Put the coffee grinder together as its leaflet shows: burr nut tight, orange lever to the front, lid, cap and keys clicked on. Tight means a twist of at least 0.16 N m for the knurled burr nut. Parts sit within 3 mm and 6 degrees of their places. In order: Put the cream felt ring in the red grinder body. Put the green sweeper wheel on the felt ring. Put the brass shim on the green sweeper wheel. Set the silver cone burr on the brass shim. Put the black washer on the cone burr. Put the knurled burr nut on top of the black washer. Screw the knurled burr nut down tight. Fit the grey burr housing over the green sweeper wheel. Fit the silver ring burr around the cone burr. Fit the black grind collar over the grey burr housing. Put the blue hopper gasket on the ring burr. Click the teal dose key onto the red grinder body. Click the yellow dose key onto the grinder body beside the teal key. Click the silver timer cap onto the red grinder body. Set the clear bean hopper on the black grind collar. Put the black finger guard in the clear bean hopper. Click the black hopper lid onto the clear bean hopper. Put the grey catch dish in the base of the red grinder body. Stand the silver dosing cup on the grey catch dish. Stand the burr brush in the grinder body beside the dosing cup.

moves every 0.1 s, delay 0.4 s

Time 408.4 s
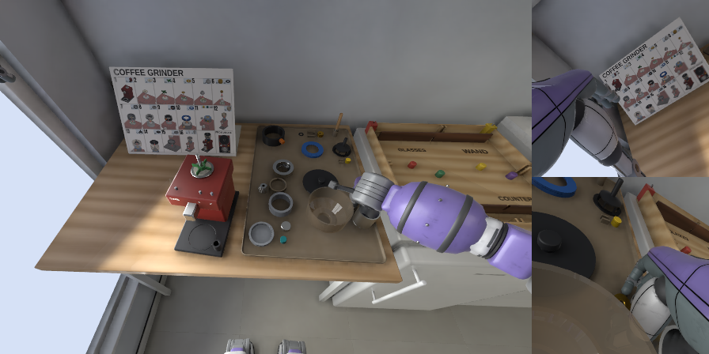C551 R569646340500600500552500585016t517524607i517568608m506543574r490540566e604576264 L390546322500600509498509400096t515512623i521394624m504394625r487393622e374525225 E501551

Rt500501499i501497498m500500499
Rt500502498i501496497m500500497r500500497
hold
Rt501504499i501494498m500500497r500500497
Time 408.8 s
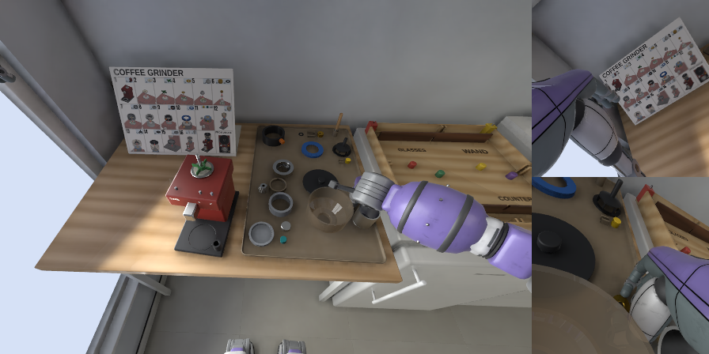C551 R569646340500600500552500585012t517527607i518564608m506543574r490540566e604576264 L390546322500600509498509400096t515512623i521394624m504394625r487393622e374525225 E501551

R500495499m500500497r500500497
R500486499t500504499m500500497
R500472500m500500497r500500497
R500459501500498500500
R494452501500495500500t500504498i501494498m500500497r500501497
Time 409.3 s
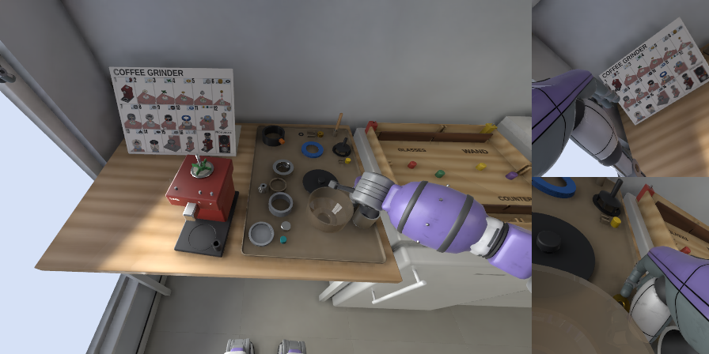C551 R569646339500600500552500585011t518528606i518564608m506543570r490541562e604575263 L390546322500600509498509400096t515512623i521394624m504394625r487393622e374525225 E501551

R483452500500492500500e507482507
R470458499500490500500m500500497r500501498
R459468498499489500500
R450475498499489500500m500501498r500501499
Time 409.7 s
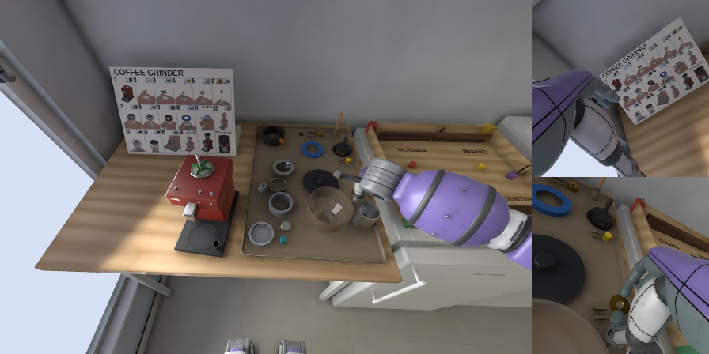C551 R569633339500600500551500586010t518528607i518564608m506543567r490541559e607572263 L390546322500600509498509400096t515512623i521394624m504394625r487393622e374525225 E501551

R446480498500489500500
R445483498500490500500e473506528
R446482499500491500500
R447482500499491500500
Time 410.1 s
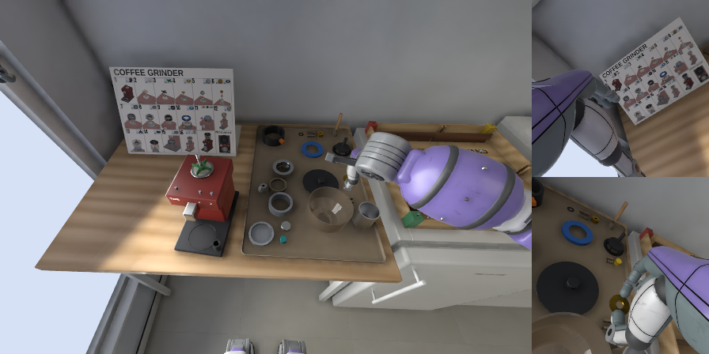C551 R554616339500600500537500593010t518528607i518564609m506543564r490542557e607567268 L390546322500600509498509400096t515512623i521394624m504394625r487393622e374525225 E501551

R447483500499490500500
R446483500500490500500
R448483501500490501500e463496525
R448482501500490501500e462493524
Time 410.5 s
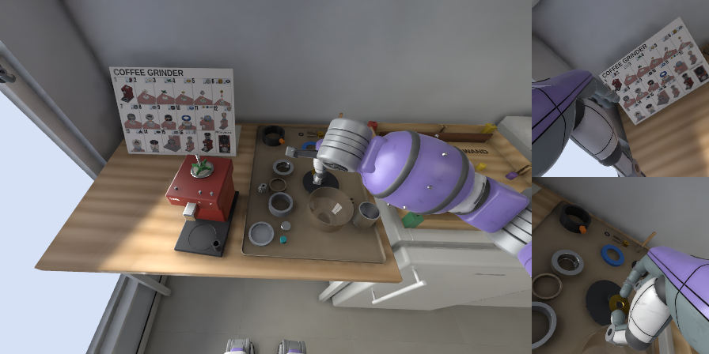C551 R529607338500600500522500598011t518528607i518564609m506544563r490543556e591571283 L390546322500600509498509400096t515512623i521394624m504394625r487393622e374525225 E501551

R446482499500490500500e458492522
R444482499500490500500e455491519
R443483499500490501500e455490516
R445483499500490501500
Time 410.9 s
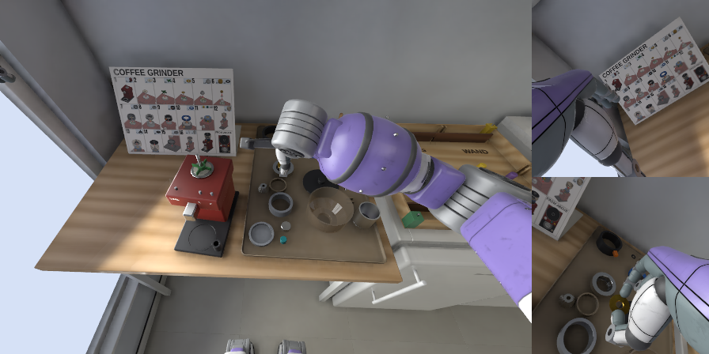C551 R509601338500600500509500600011t518528607i518564609m506544563r490543556e579570291 L390546322500600509498509400096t515512623i521394624m504394625r487393622e374525225 E501551

R446482499501490500500t500503498m500500502r500500501
R448482499501491500500
R450485499500490501500e462478507
R461494500500491501500e476475507
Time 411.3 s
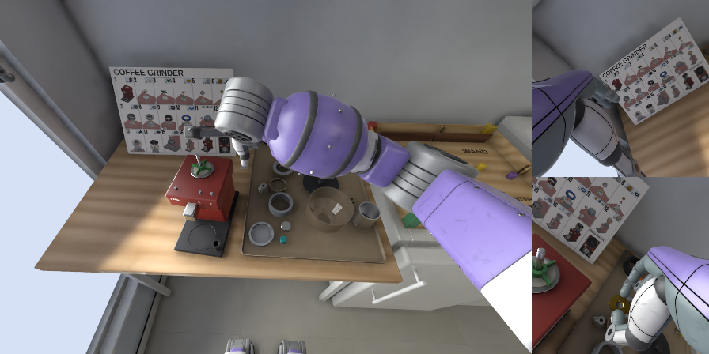C551 R485593338500600499494501600011t518528607i518564609m506544563r490543556e560566299 L390546322500600509498509400096t515512623i521394624m504394625r487393622e374525225 E501551

R479507501e491482505
R494513501500498501500e501492503
R500508501e504494503
R501502500e503495502
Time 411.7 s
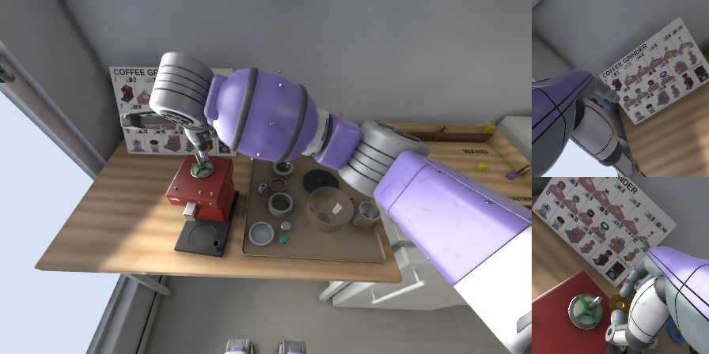C551 R461587337501600500479501598011t518528607i518564609m506544565r490543557e540557304 L390546322500600509498509400096t515512623i521394624m504394625r487393622e374525225 E501551

hold
R500500500
hold
hold
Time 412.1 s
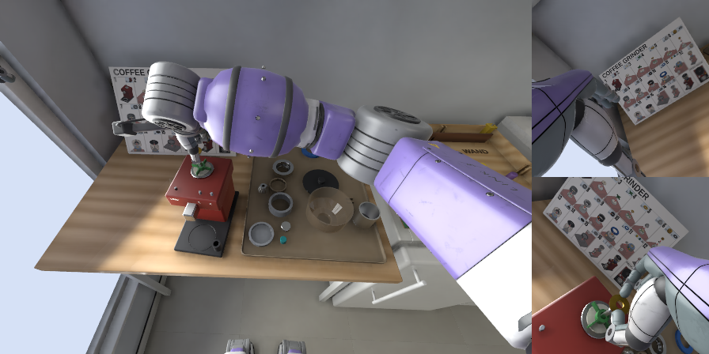C551 R460590337500600500477500597011t518528607i518564609m506544565r490543557e540553305 L390546322500600509498509400096t515512623i521394624m504394625r487393622e374525225 E501551

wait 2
R500501500500500502500
R501502500499500505500
R502502500499500507500
R502501499499500507500
R500501499499500507500
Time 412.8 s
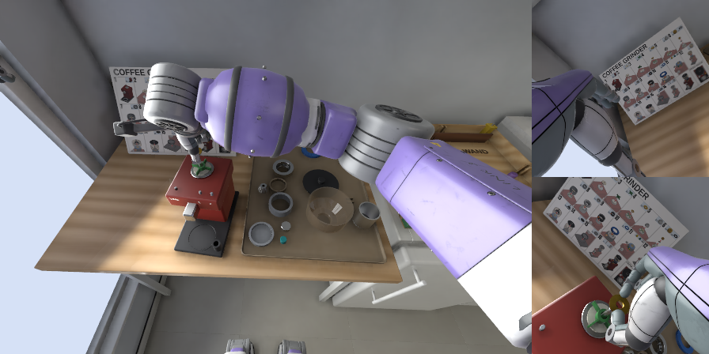C551 R460590337499600500477500597011t518528607i518564609m506544565r490543557e541554305 L390546322500600509498509400096t515512623i521394624m504394625r487393622e374525225 E501551

R500503500499500506500
R500504500
R500504501
R500506501
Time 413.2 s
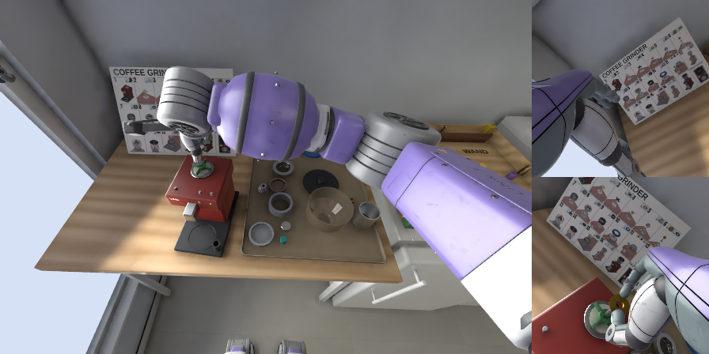C551 R460591337491600498477499597011t518528607i518564609m506544565r490543557e544556304 L390546322500600509498509400096t515512623i521394624m504394625r487393622e374525225 E501551

R500506500
R500506500
R500506500
R500505500
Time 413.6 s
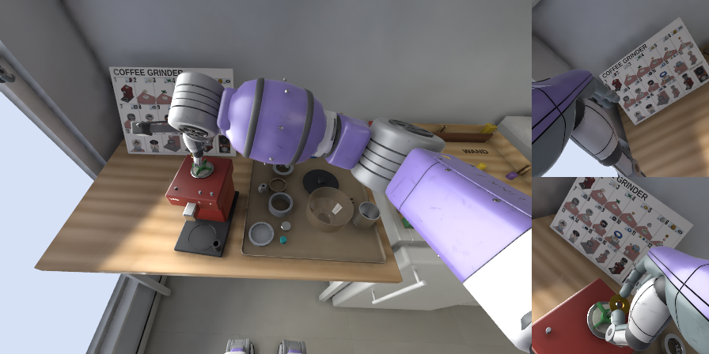C551 R459592337486599498477499597011t518528607i518564609m506544565r490543557e546559304 L390546322500600509498509400096t515512623i521394624m504394625r487393622e374525225 E501551

R499505500
R499505500
R500506499
R501506500
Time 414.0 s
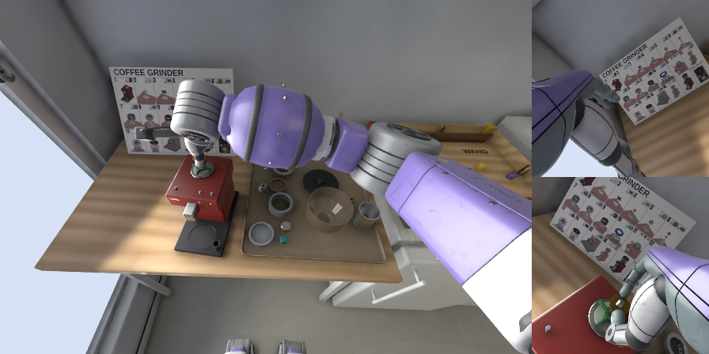C551 R459595337486599497477499597011t518528607i518564609m506544565r490543557e546560303 L390546322500600509498509400096t515512623i521394624m504394625r487393622e374525225 E501551

R500506500
R500505499
R500505499
R500506500
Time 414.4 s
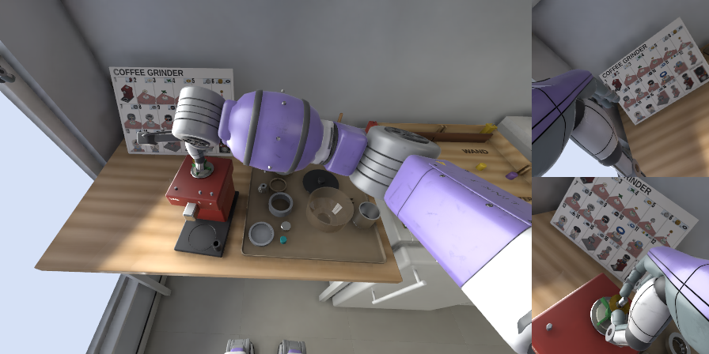C551 R459597337486599498477499597011t518528607i518564609m506544565r490543557e547562302 L390546322500600509498509400096t515512623i521394624m504394625r487393622e374525225 E501551

R500506500
R500505500
R500505500
hold
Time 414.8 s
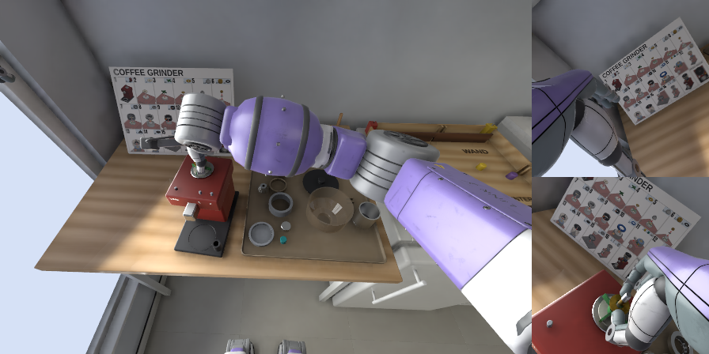C551 R459599337486599498477499597011t518528607i518564609m506544565r490543557e547562302 L390546322500600509498509400096t515512623i521394624m504394625r487393622e374525225 E501551

hold
R500500500 L500500500
hold
hold
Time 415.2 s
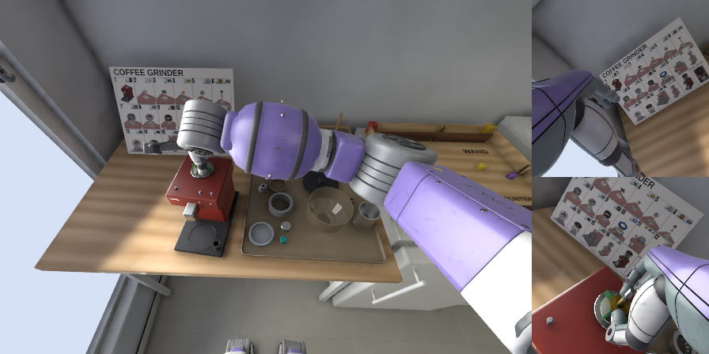C551 R459602337486599498477499597011t518528607i518564609m506544565r490543557e547564302 L390546322500600509498509400096t515512623i521394624m504394625r487393622e374525225 E501551

hold
R500501500t500502499i501496498r500500501
R500502500t500501500i500499500r500500501
Rt500499500i500501500r500500499
Rt500498500i500502500r500500499
Rt500497500i500503500
Rt500497500i500503500
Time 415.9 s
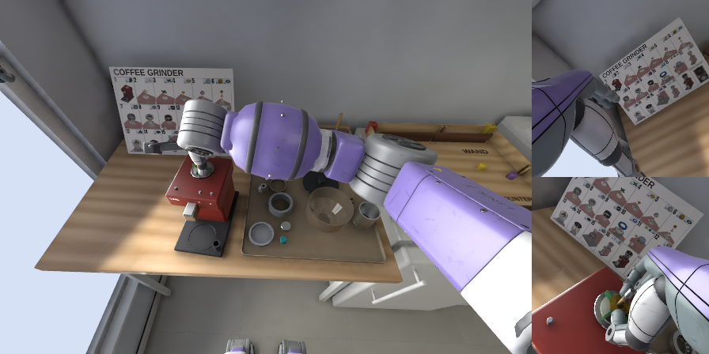C551 R459601337486599498477499597011t518528607i518564609m506544565r490543558e547564302 L390546322500600509498509400096t515512623i521394624m504394625r487393622e374525225 E501551

Rt499493500i499509500m500499503r500499503
R500498500t499496499i499507499m500499506r500499505
R500492500i499504499m500500506r500499505
R502485500t499499500i499501499m500500505r500499505
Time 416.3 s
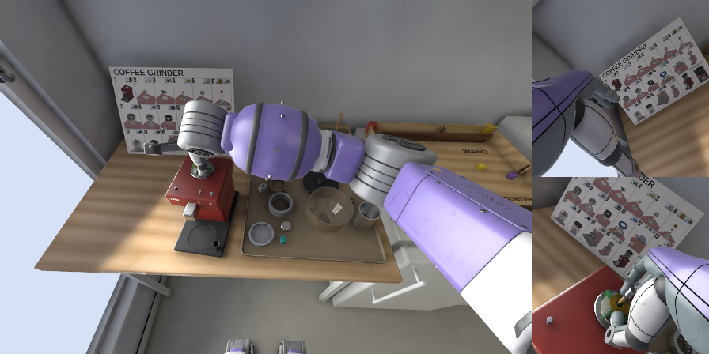C551 R459602337486599497477499597014t518526607i518566609m506544565r490543557e547564301 L390546322500600509498509400096t515512623i521394624m504394625r487393622e374525225 E501551

R511481503500502499500t499495501i499505500m500500504r500499504
R522483508500504497500r500499503
R530500513500505496500
R536519517501505496500r500500501 L500500500
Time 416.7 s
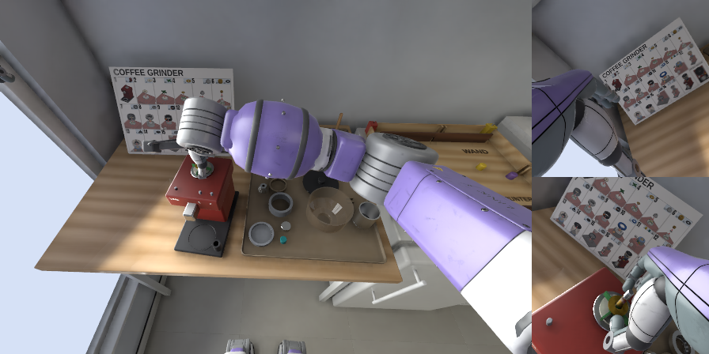C551 R459600337486599497477499597022t517521606i517573608m506544571r490541562e547563302 L390546322500600509498509400096t515512623i521394624m504394625r487393622e374525225 E501551

R539532516501505496500e528509494
R539535513500504496500
R539534513500504497500
R536533513500504497500
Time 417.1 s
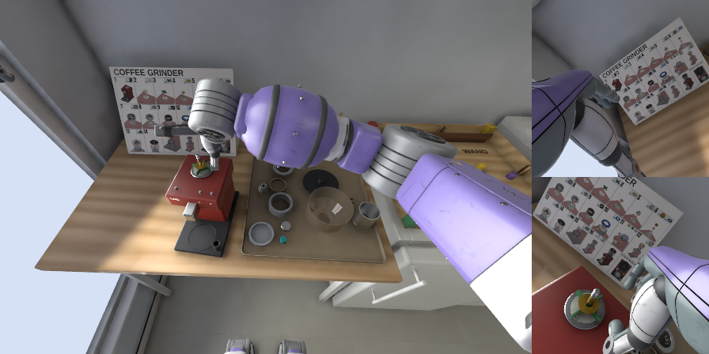C551 R470597341490599499482500598029t516516607i516578608m506543574r490540565e551561303 L390546322500600509498509400096t515512623i521394624m504394625r487393622e374525225 E501551

R533536512500504496500
R528540509500504496500
R520543507501503497500e504513491
R511542506501502498500e498512493 L500500500
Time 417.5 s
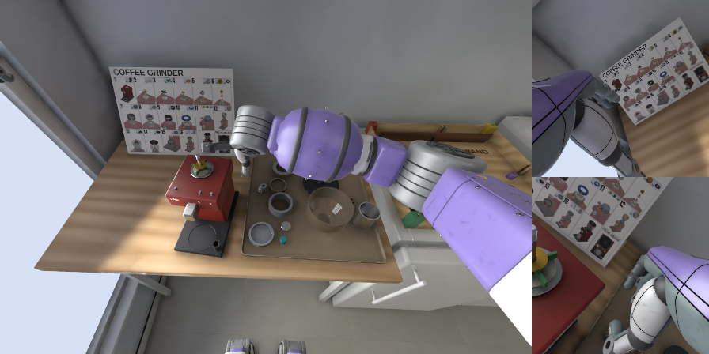C551 R486611347495600500489500599029t516516607i516578608m506543574r490540566e563565299 L389545322500600509498509400096t515512623i521394624m504394625r487393622e374525225 E501551

R504533504
R501523501500501500500
R500512500
hold
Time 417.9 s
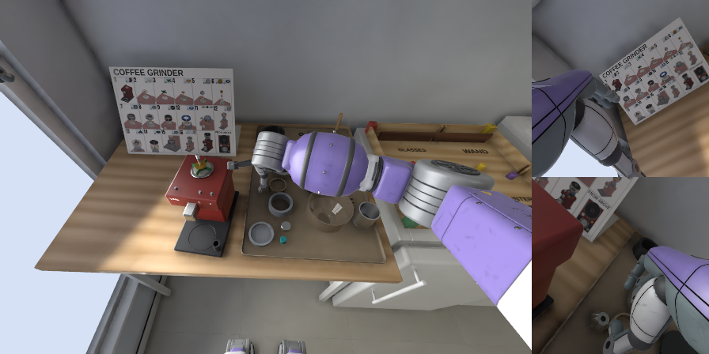C551 R497631352500600500494500600029t516516607i516578608m506543574r490540566e567572295 L389545322500600509498509400096t515512623i521394624m504394625r487393622e374525225 E501551

hold
hold
R500507501
R499515501
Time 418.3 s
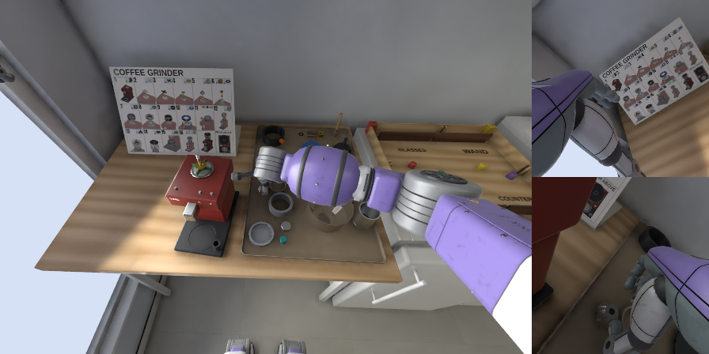C551 R498637352500600500495500600029t516516607i516578608m506543574r490540566e566575293 L390545322500600509498509400096t515512623i521394624m504394625r487393622e374525225 E501551

R499521500
R499522500
R500519499
R501513499
R501507499
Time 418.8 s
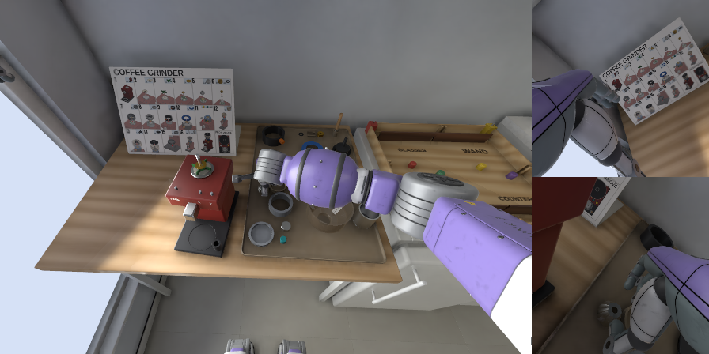C551 R497641352500600500494500600029t516516607i516578608m506543574r490540566e564577292 L389546322500600509498509400096t515512623i521394624m504394625r487393622e374525225 E501551

hold
Rm500500502
hold
Rt501504499i500498500
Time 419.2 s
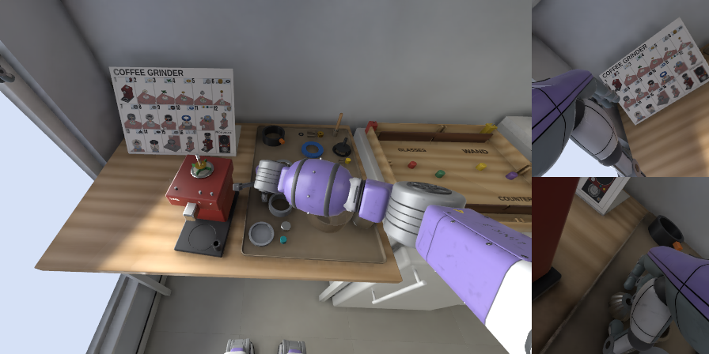C551 R497647352500600500494500600029t516516607i516578608m506543573r490540566e563579291 L390546322500600509498509400096t515512623i521394624m504394625r487393622e374525225 E501551

R501503499t501510499i501492500
R501502499t501513499i501488500
R501501499i501488500
Rt499496500i500497500
Rt500501498i501495497m500500499r500500499
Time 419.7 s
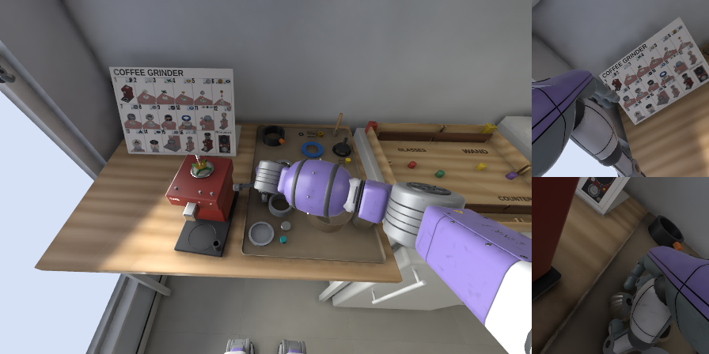C551 R497648352500600500494500600027t516518607i516577608m506544572r490540566e562579291 L390546322500600509498509400096t515512623i521394624m504394625r487393622e374525225 E501551

Rt500507496i502490494m500500497r500500497
Rt501513496i502488494m500500497
Rm500500497r500500497
Rt501514496i503485494m500500497r500500497
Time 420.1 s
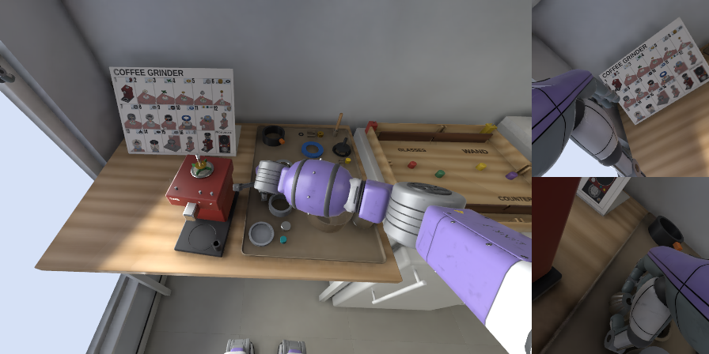C551 R497647352500600500494500600019t516522607i517570609m506543573r490540566e563579291 L390546322500600509498509400096t515512623i521394624m504394625r487393622e374525225 E501551

Rm500500497
Rm500500497r500500497
hold
Rm500500497r500501497
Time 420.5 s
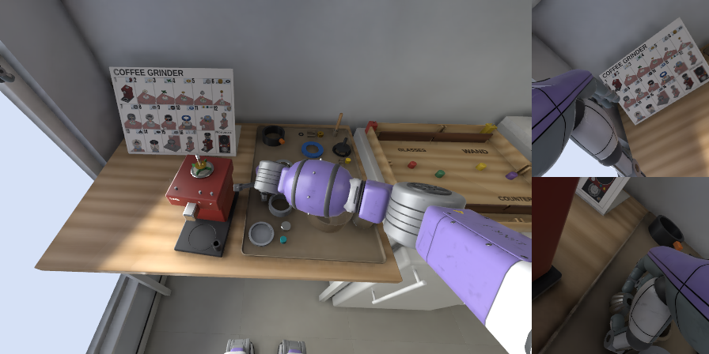C551 R497648352500600500494500600019t517522606i517569608m506543569r490540562e563579291 L390545322500600509498509400096t515512623i521394624m504394625r487393622e374525225 E501551

hold
hold
R500492500t501514495m500501498r500501498 L500499500
R500482500
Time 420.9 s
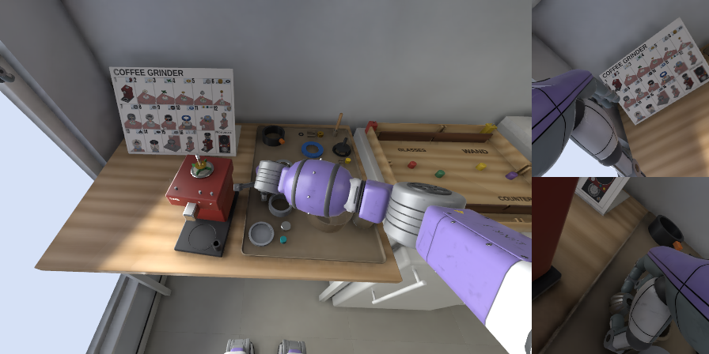C551 R497647352500600500494500600018t517523607i518569608m506544566r490541559e563579291 L389546322500600509498509400096t515512623i521394624m504394625r487393622e374525225 E501551

R497469500500498500500t501515494i502485493m500501499r500501499
R494460498500497500500
R489453497500496500500e505480511
R485450496500495500500e501478514
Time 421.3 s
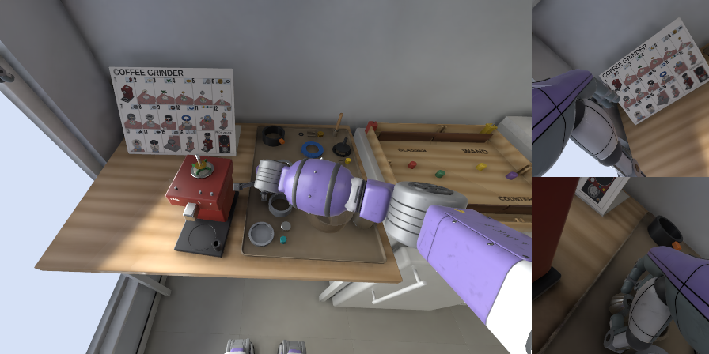C551 R497644352500600500495500600018t517523607i518568608m506544563r490542556e564578291 L390545322500600509498509400096t515512623i521394624m504394625r487393622e374525225 E501551

R482450495499495500500e496478514
R480450493499495500500e492479513
R477448491500494500500e489478513
R475451489500494500500e485479512
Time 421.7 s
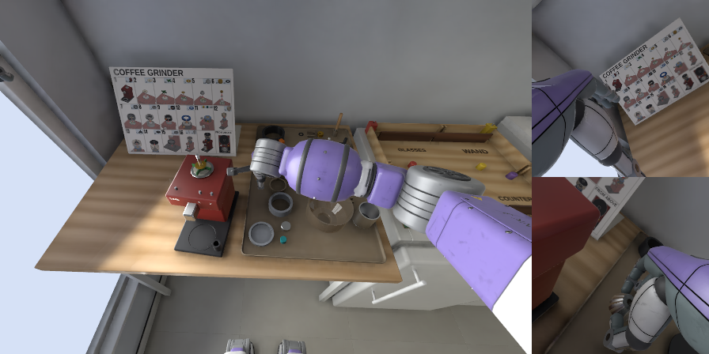C551 R493625351500600501489499599018t518523607i518569608m506545563r490543556e566571296 L389545322500600509498509400096t515512623i521394624m504394625r487393622e374525225 E501551

R475453490499494499500e482479512
R473453491499494499500e479477512
R466459488500495500500e472479510
R459467484500496500500e465482508
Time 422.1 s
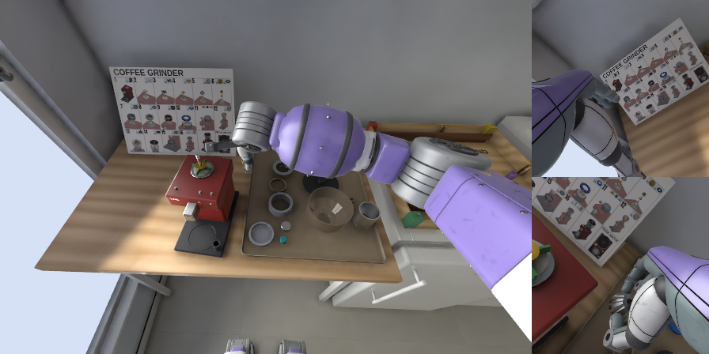C551 R484604347500600500481499598018t518523607i518569608m506545563r490543556e562562301 L390545322500600509498509400096t515512623i521394624m504394625r487393622e374525225 E501551

R457480483500496500500e463488504
R461493485500495500500
R475504491
R490513496500498500500
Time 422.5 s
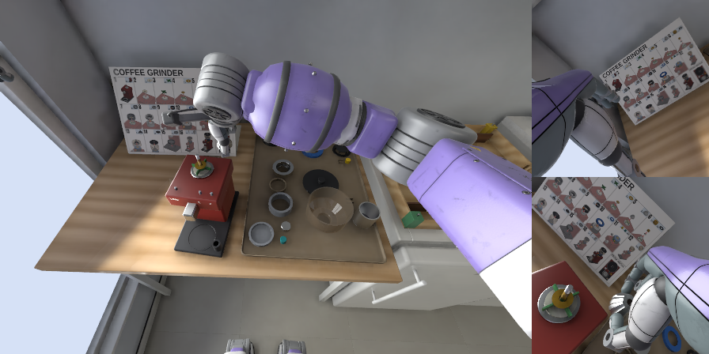C551 R472588343500600500474500597018t518523607i518569608m506545563r490543556e554555305 L389545322500600509498509400096t515512623i521394624m504394625r487393622e374525225 E501551

R499512499
R500505500
hold
hold
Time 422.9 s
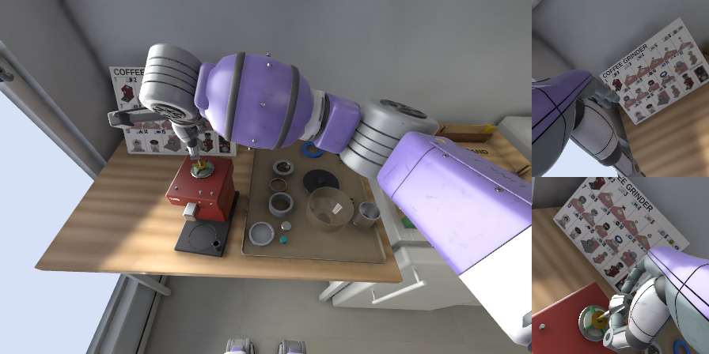C551 R459587337501600500469500595018t518523607i518569608m506545563r490543556e541553305 L390545322500600509498509400096t515512623i521394624m504394625r487393622e374525225 E501551

hold
hold
hold
hold
R500500500
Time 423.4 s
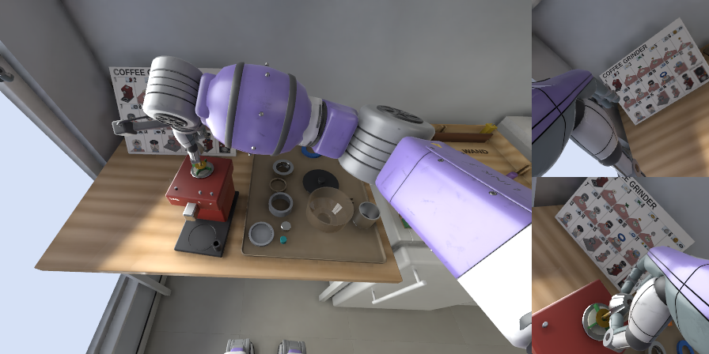C551 R458589337500600500468500595018t518523607i518569608m506545563r490543556e541554305 L389545322500600509498509400096t515512623i521394624m504394625r487393622e374525225 E501551

R500501500
R500503500
R501505500
R501506500
R500506499
R500505499
R500505500
R500506500
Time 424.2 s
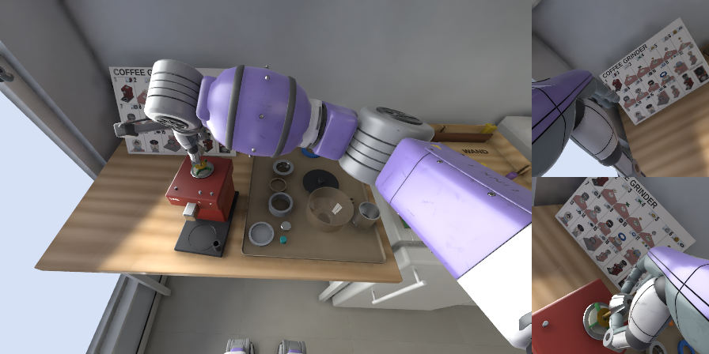C551 R459590337500600500468500595018t518523607i518569608m506545563r490543556e541554305 L389545322500600509498509400096t515512623i521394624m504394625r487393622e374525225 E501551

R501506500
R501505500
R501505500
R500506500
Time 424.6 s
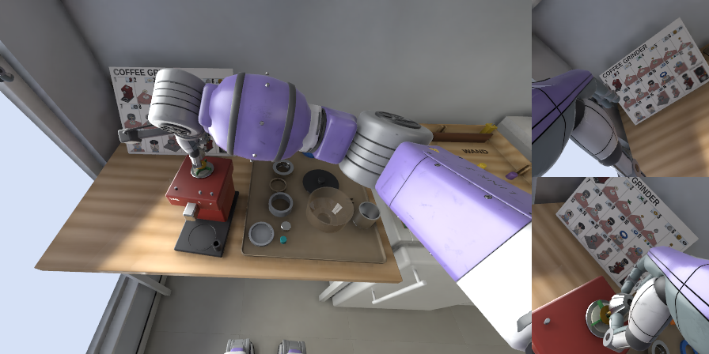C551 R459592337500600500468500595018t518523607i518569608m506545563r490543556e541556304 L390545322500600509498509400096t515512623i521394624m504394625r487393622e374525225 E501551

R501506500
R500506500
R500505501
R500505500
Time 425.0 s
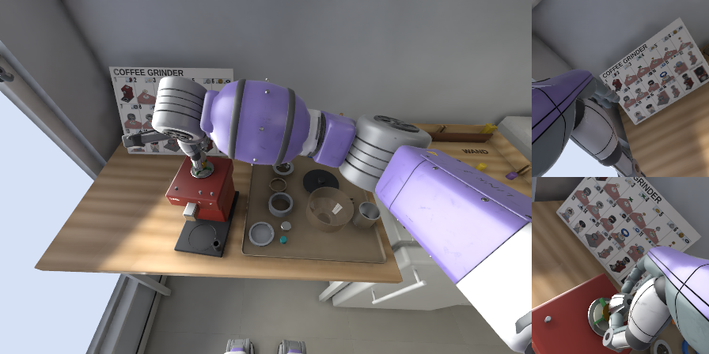C551 R459595337500600500468500595018t518523607i518569608m506545563r490543556e541557304 L390545322500600509498509400096t515512623i521394624m504394625r487393622e374525225 E501551

R500505500
R501506500
R501505500
R501504500
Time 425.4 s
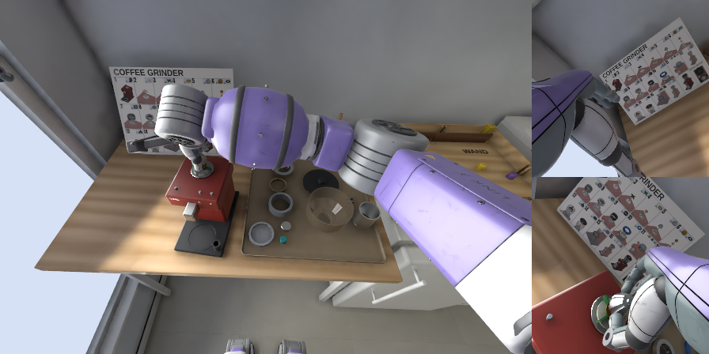C551 R459597337500600500468500595018t518523607i518569608m506545563r490543556e541559303 L390545322500600509498509400096t515512623i521394624m504394625r487393622e374525225 E501551

hold
Rt498514495
hold
hold
